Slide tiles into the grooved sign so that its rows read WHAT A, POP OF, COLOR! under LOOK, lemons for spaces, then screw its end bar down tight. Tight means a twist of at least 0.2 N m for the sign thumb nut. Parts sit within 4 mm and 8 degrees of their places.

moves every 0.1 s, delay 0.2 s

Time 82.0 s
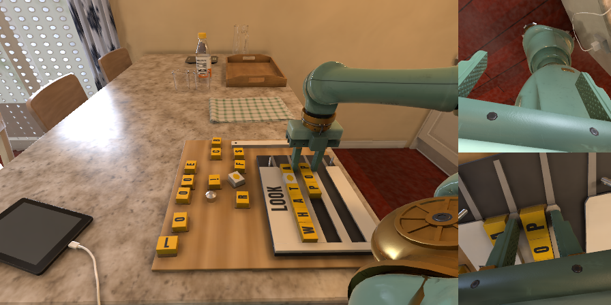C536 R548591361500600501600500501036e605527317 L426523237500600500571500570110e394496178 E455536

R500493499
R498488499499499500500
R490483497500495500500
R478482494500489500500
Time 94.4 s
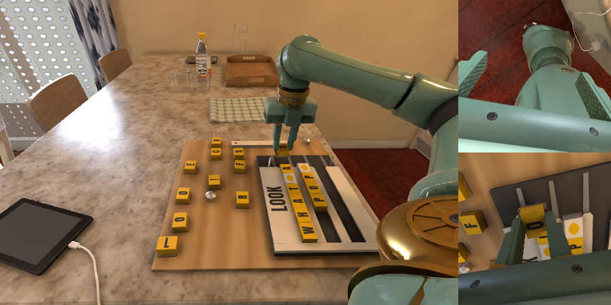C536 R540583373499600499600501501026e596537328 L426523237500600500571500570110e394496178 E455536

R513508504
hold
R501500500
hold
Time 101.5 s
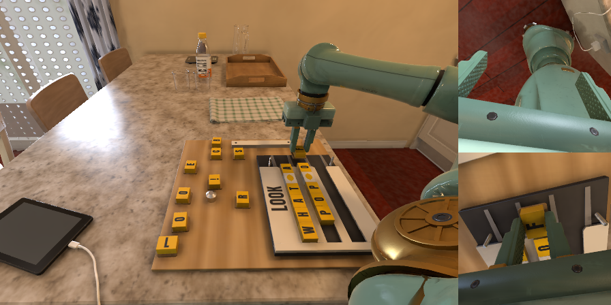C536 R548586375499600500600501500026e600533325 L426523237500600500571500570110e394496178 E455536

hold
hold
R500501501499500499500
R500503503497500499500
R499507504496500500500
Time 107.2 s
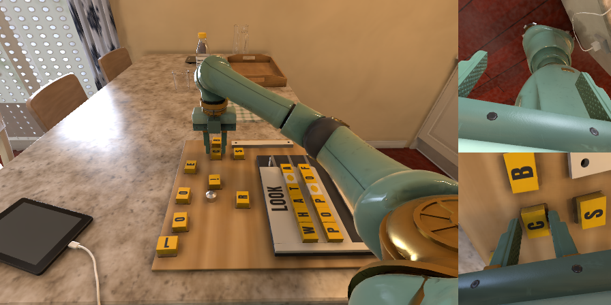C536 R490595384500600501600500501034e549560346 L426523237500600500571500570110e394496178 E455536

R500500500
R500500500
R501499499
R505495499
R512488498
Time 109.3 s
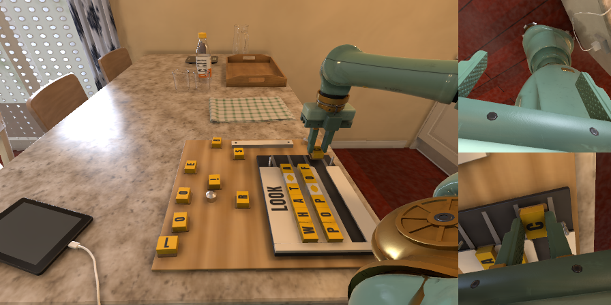C536 R560587375500600500600500501026e604527318 L426523237500600500571500570110e394496178 E455536

hold
R500501501498500500500
R500503502497500500500
R500507504496500500500
R499509504495500500500
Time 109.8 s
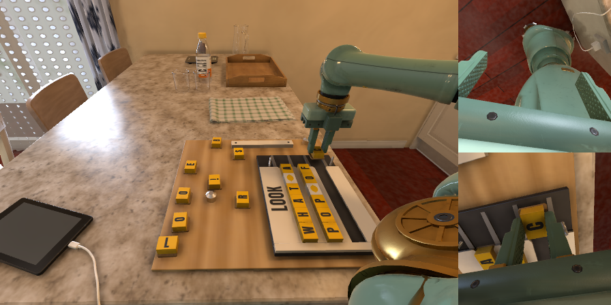C536 R560587375500600498600500501026e604528319 L426523237500600500571500570110e394496178 E455536

R499508503
R500505501
R501502497502501500500
R501503494504500500500
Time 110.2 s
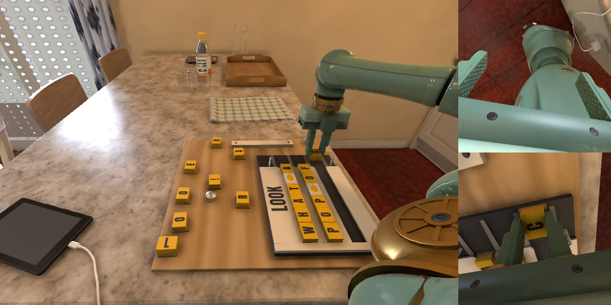C536 R559591377500600493600500501026e602531322 L426523237500600500571500570110e394496178 E455536

R501503489504500500500
R501503484503500500500
R500503479
R500503477
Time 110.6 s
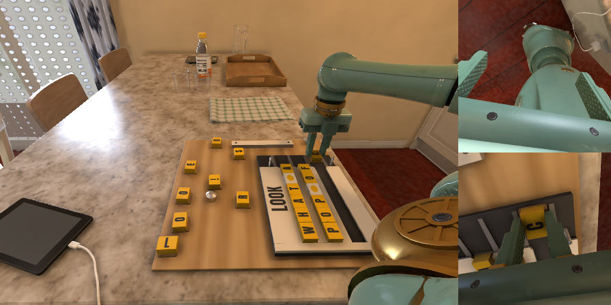C536 R560591375500600499600500501026e604528319 L426523237500600500571500570110e394496178 E455536

R500502477
R501501479
R500501485
R500500491
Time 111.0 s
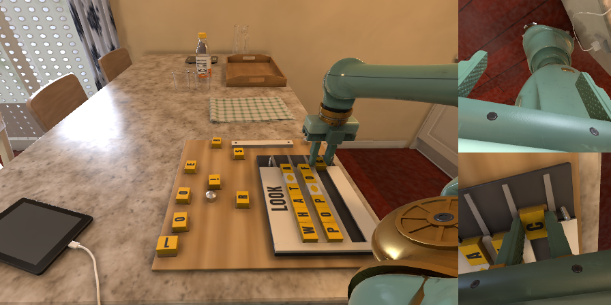C536 R560591365500600501600500501026e608522311 L426523237500600500571500570110e394496178 E455536

hold
hold
hold
R500500499500501500514
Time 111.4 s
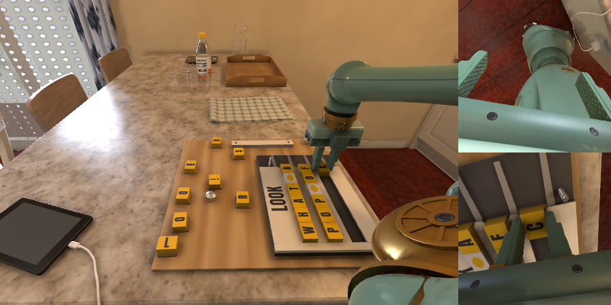C536 R560591362500600500600500501026e608522310 L426523237500600500571500570110e394496178 E455536

R500500499500501500508
hold
hold
R500497500
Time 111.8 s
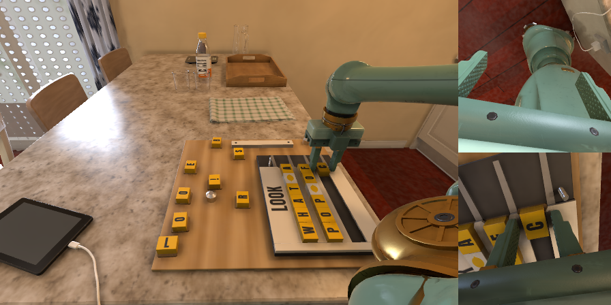C536 R559591361500600500600500500034e608521310 L426523237500600500571500570110e394496178 E455536

R500491500e501502499
R495485498
R485481496
R471485493
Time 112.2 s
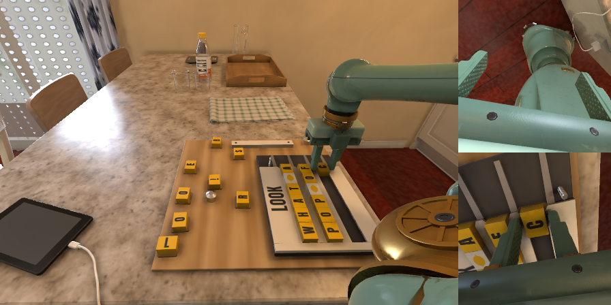C536 R559589361500600500600500500034e608522310 L426523237500600500571500570110e394496178 E455536

R456493490
R445498487
R439500485
R436500484500501500500
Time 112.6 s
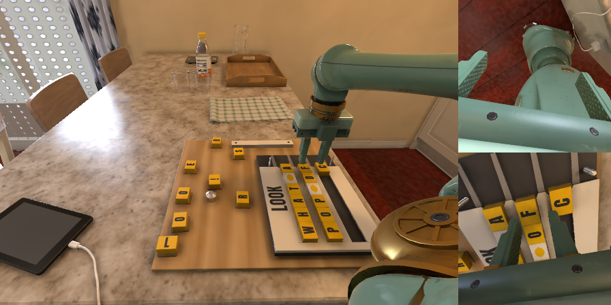C536 R544583358500600500600500500034e602526320 L426523237500600500571500570110e394496178 E455536

R436501485e444571546
R434501486500501501500e435552538
R432498486e432521532
R433499484e436501525
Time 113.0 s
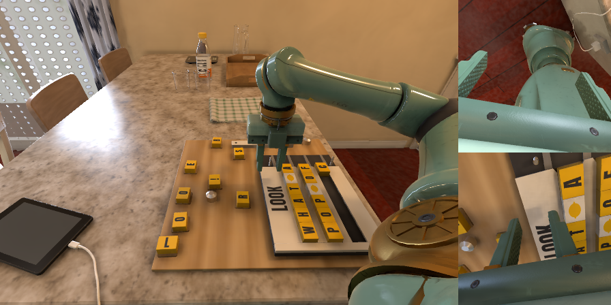C536 R516584351500600500600500499034e580551339 L426523237500600500571500570110e394496178 E455536

R435499484501501500500e438496518
R442503486
R451509488500501501500
R465511491
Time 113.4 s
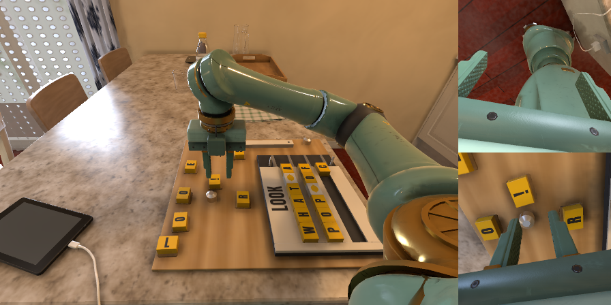C536 R490584346501600500600499498034e558551347 L426523237500600500571500570110e394496178 E455536

R481509495
R493505498
R499502500
hold
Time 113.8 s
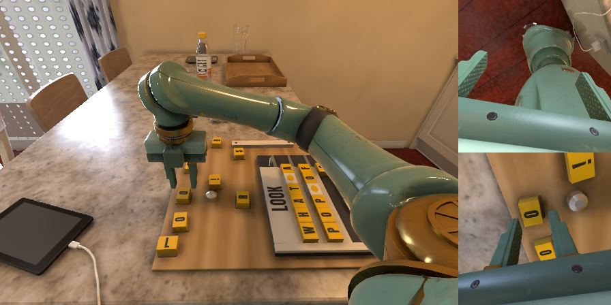C536 R474588342501600500600499498034e542554348 L426523237500600500571500570110e394496178 E455536

hold
hold
R500502500
R500505501500501500500
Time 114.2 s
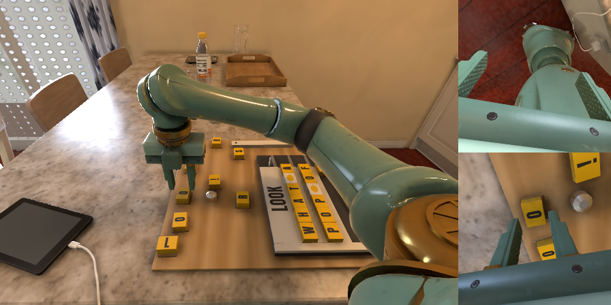C536 R473588342500600500600500497034e542555348 L426523237500600500571500570110e394496178 E455536

R500510501
R500514501
R500511501
R500507500
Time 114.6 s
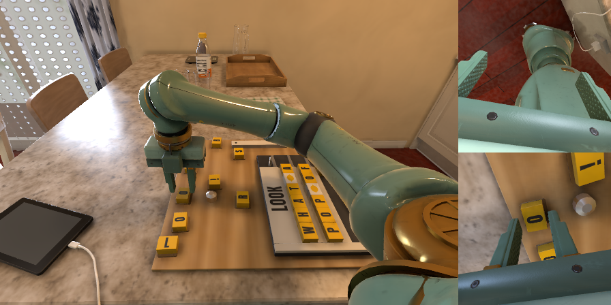C536 R473592343500600500600500497034e542557347 L426523237500600500571500570110e394496178 E455536

hold
R500500499500500500466
hold
hold
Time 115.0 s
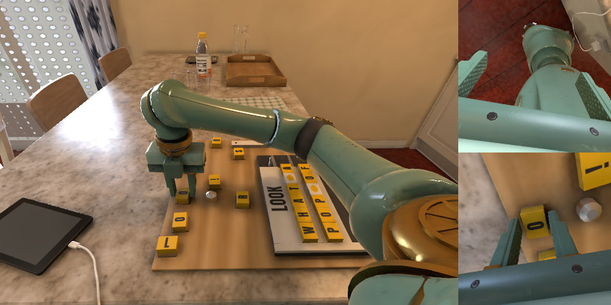C536 R473594343500600500600500497034e542559347 L426523237500600500571500570110e394496178 E455536

hold
R501499500
R503495501
R508488503
R520477507
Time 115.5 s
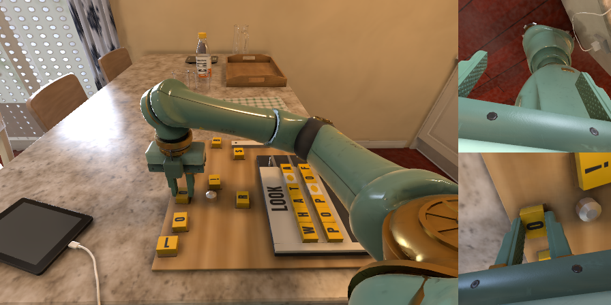C536 R473594343500600500600500497026e542559347 L426523237500600500571500570110e394496178 E455536

R533469511
R547473517
R557483521499499500500
R561492523
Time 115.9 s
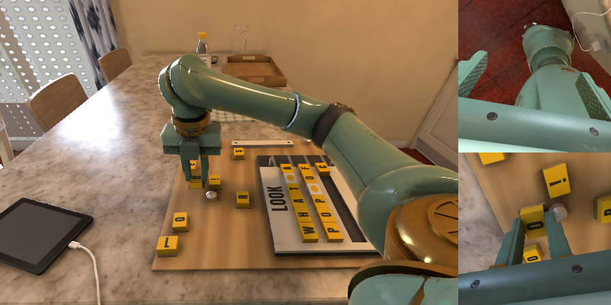C536 R487583348500600501600500496026e556550347 L426523237500600500571500570110e394496178 E455536

R563498523500499499500
R563500523500499499500
R563500523500499499500
R564500523
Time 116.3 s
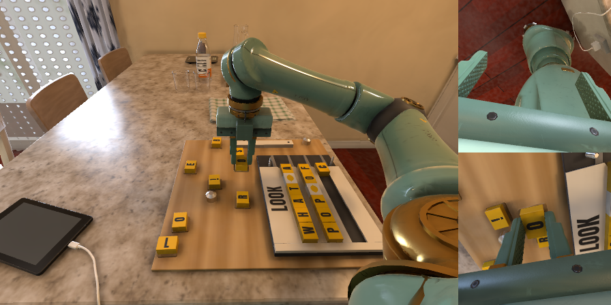C536 R514581358499600500600501498026e581546339 L426523237500600500571500570110e394496178 E455536

R563500523
R561500523500499500500
R558503522
R549509518501499500500e518490479
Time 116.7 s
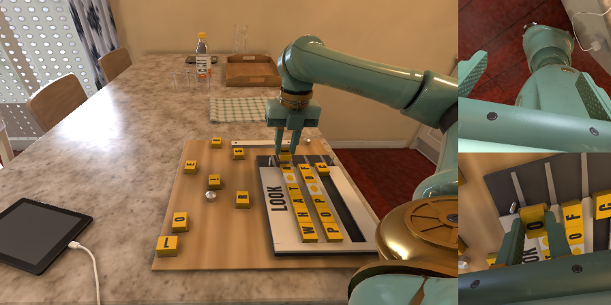C536 R541581368500600499600500499026e599535325 L426523237500600500571500570110e394496178 E455536

R539513514e512496485
R524511509
R511508504
R503503501
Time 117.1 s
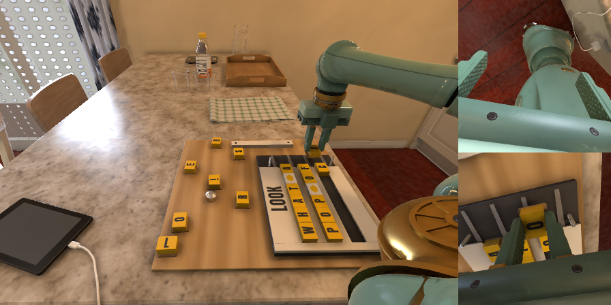C536 R559586375499600500600501500026e605531318 L426523237500600500571500570110e394496178 E455536

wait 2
R500500500
hold
R500501501498500500500
R499503502497500500500
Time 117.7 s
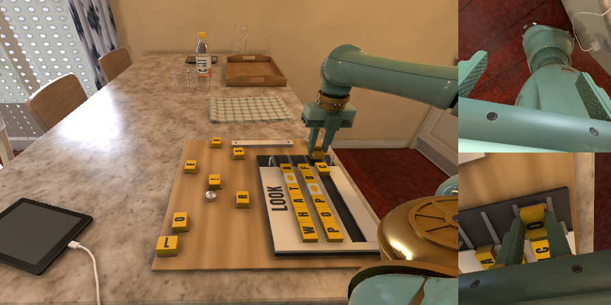C536 R560587375500600500600500500026e605531318 L426523237500600500571500570110e394496178 E455536

R499507503496500500500
R500510503495500500500
R500508502
R500504501
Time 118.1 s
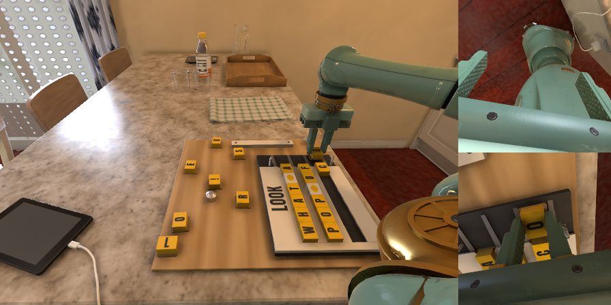C536 R560588376500600496600500500026e603533320 L426523237500600500571500570110e394496178 E455536

R500503498502500500500
R500504495503499500500
R500504489503500500500
R500504484503500500500
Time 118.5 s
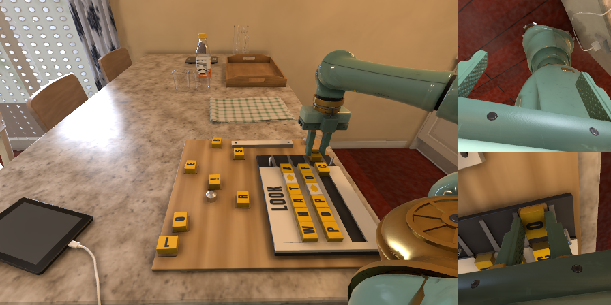C536 R560590377500600495600500500026e603533321 L426523237500600500571500570110e394496178 E455536

R501504479502500500500
R501503476
R501502476
R500501479
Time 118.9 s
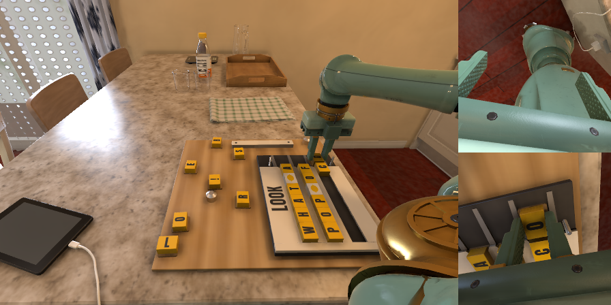C536 R560591371500600500600500500026e606530316 L426523237500600500571500570110e394496178 E455536

R500500486
R500500491
hold
R500500498
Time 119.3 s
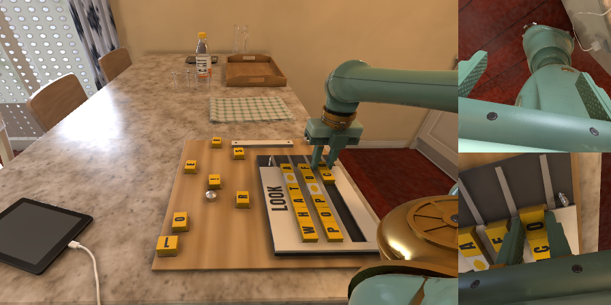C536 R560591362500600500600500500026e609527310 L426523237500600500571500570110e394496178 E455536

hold
hold
R500500500500500500515
R500500500500500500508
R501499500
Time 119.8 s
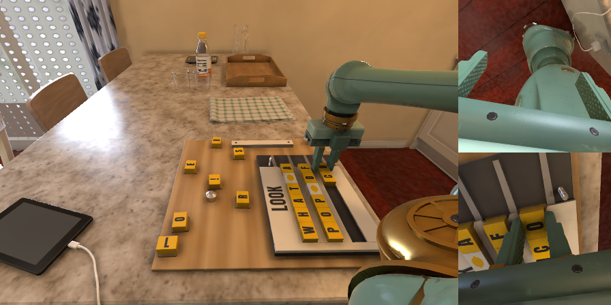C536 R560591361500600500600500500026e610526310 L426523237500600500571500570110e394496178 E455536

R500494499
R499488498500501500500
R493483495500504500500
R484482491500508500500
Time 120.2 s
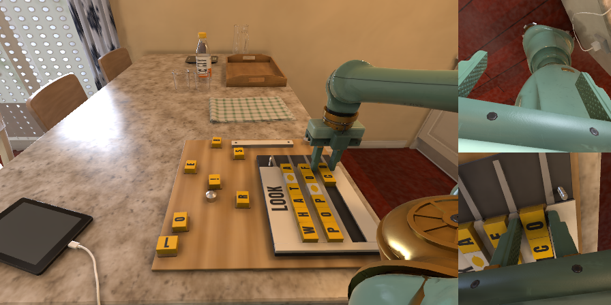C536 R559590361500600500600500500034e610526310 L426523237500600500571500570110e394496178 E455536

R470488483500514500500e494500510
R458496475500521500500e490504517
R449500470499526500500e484509526
R444500467499528500500e477520535
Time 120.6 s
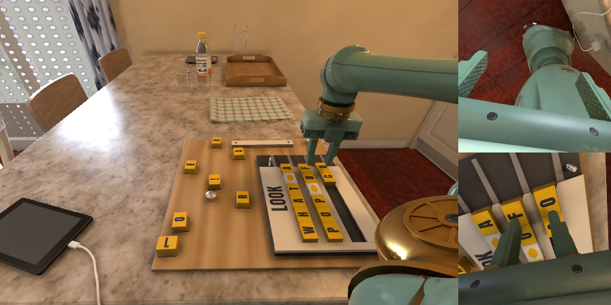C536 R549584356500600500599500483034e607526314 L426523237500600500571500570110e394496178 E455536

R445500467500528500500
R447500468499527500500
R446500468499528501500e446553543
R443500469500529501500e436537539
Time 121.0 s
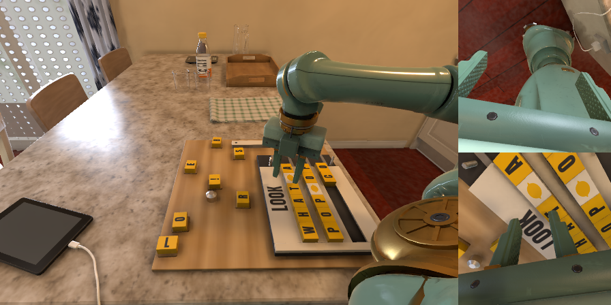C536 R526584342501600500583500445034e593540331 L426523237500600500571500570110e394496178 E455536

R440499467500529500500e427518534
R440499465500530500500e423506526
R442499466500530500500e426499518
R443500466499530501500e428495510
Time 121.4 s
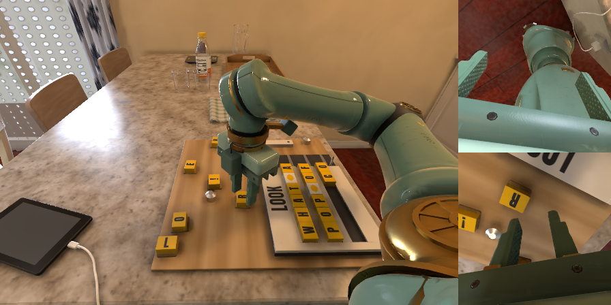C536 R500584327500600500553500415034e562550346 L426523237500600500571500570110e394496178 E455536

R450504471499526501500e440496503
R461509477499520501500e454501497
R474510484499514501500e470505496
R487507492499508501500
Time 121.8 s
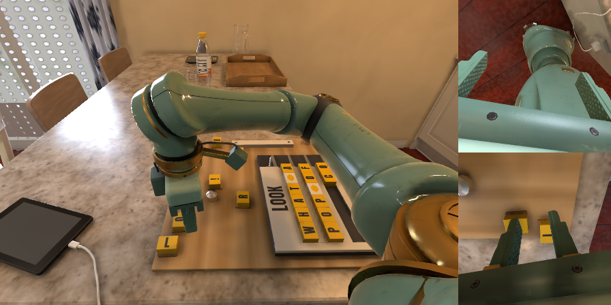C536 R477585314501600501515501401034e535548348 L426523237500600500571500570110e394496178 E455536

R494505497499504501500
hold
hold
hold
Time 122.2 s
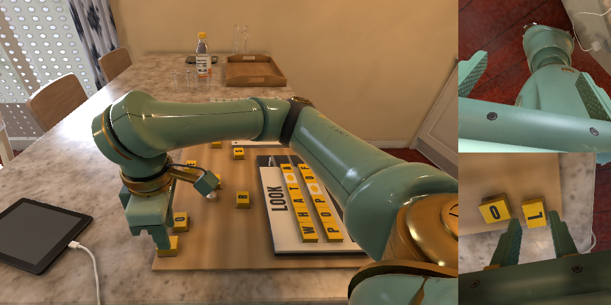C536 R471588311501600500505500400034e531550347 L426523237500600500571500570110e394496178 E455536

R501502500
R500505500500501500500
R500510500
R500514500500501501500
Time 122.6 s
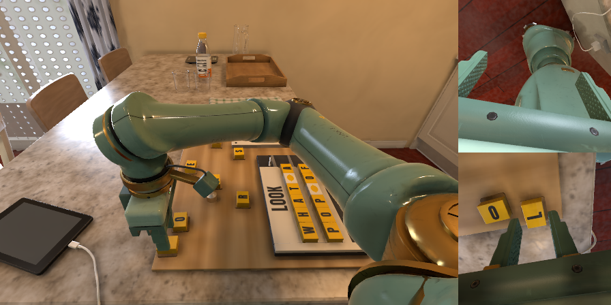C536 R471589311500600500504500400034e531551347 L426523237500600500571500570110e394496178 E455536

R500512500
R500507500
hold
R500500500500500500466
